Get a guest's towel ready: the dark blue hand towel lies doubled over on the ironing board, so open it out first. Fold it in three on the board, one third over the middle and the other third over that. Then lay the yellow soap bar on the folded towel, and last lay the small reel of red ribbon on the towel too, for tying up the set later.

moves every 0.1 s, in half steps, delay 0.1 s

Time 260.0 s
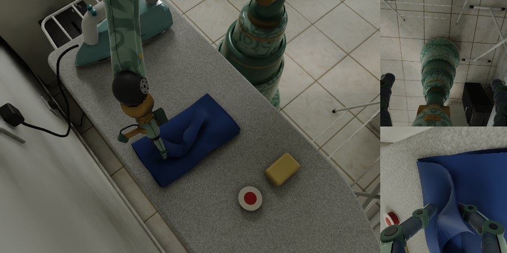C569 R486655293528581449454558567009t500490596i500510597e476591371 L618598354500600500422500437083t500550596i500451597e653578401

R499500506i500495500
R499500506t500505500i500495500
R497498507t500505500i500495500
Rt500505500i500495500
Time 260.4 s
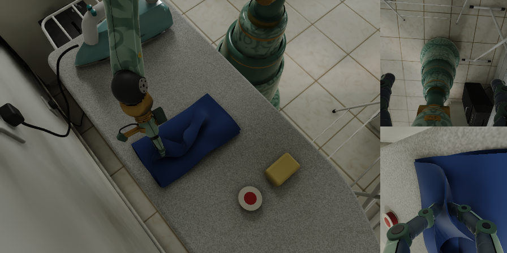C569 R485655293528581449454558567001t500494597i500506597e476591372 L618598354500600500422500437083t500550596i500451597e653578401

R499498506t500506499i500494499
R499498506t500507499i500492499
Rt500506498i500494498
Rt500511494i500485492
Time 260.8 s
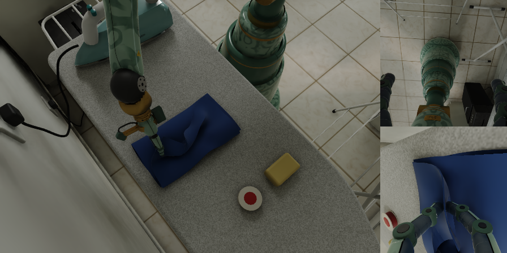C569 R485655294528581449454558567000t500495598i500505599e475591372 L618598354500600500422500437083t500550596i500451597e653578401

Rt500518490i500476485
Rt500521487i500472480
hold
Rt500519488
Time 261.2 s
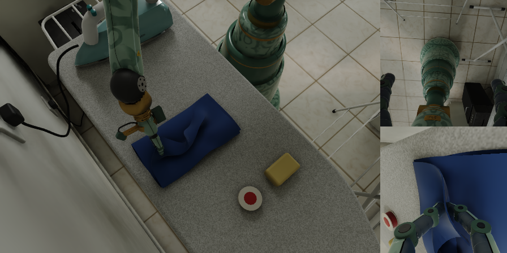C569 R485655294528581449454558567000t500497597i500503598e475591372 L618598354500600500422500437083t500550596i500451597e653578401

hold
hold
hold
hold
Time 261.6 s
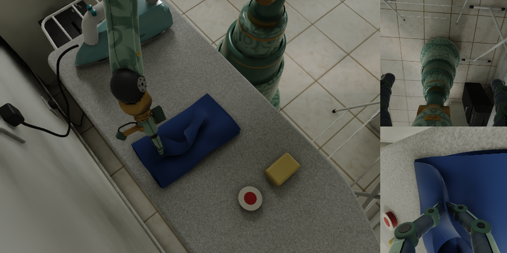C569 R485655294528581449454558567000t500498597i500503598e475591372 L618598354500600500422500437083t500550596i500451597e653578401

hold
hold
hold
hold
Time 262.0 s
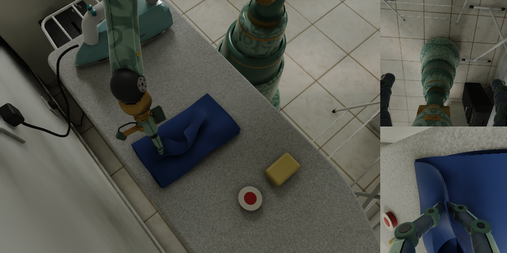C569 R485655294528581449454558567000t500498597i500503598e475591372 L618598354500600500422500437083t500550596i500451597e653578401

hold
hold
hold
hold
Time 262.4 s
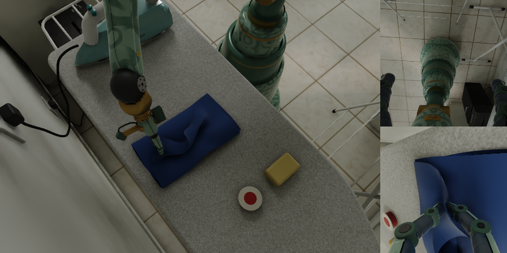C569 R485655294528581449454558567000t500498597i500503598e475591372 L618598354500600500422500437083t500550596i500451597e653578401

hold
hold
hold
hold
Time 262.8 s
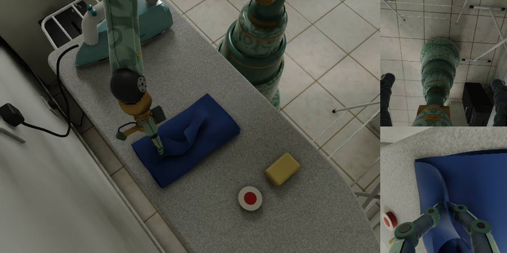C569 R485655294528581449454558567000t500498597i500503598e475591372 L618598354500600500422500437083t500550596i500451597e653578401

hold
hold
hold
hold
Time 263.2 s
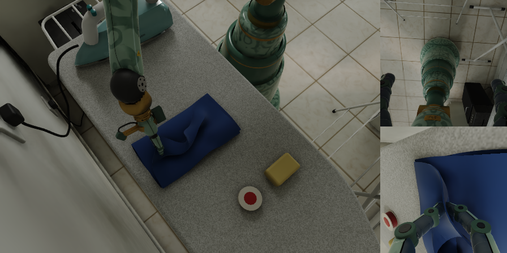C569 R485655294528581449454558567000t500498597i500503598e475591372 L618598354500600500422500437083t500550596i500451597e653578401

hold
hold
hold
hold
